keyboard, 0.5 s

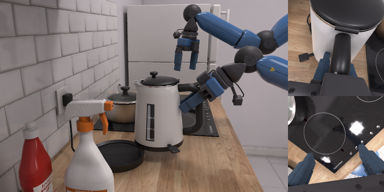R 179 175 1105, -9 100 1, 74 6 67, 94. L 123 235 741, -75 65 15, 18 -2 98, 28. Camera 401, 0 26 96, 100 1 0

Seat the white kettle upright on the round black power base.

L> a94 f3 s13 x28
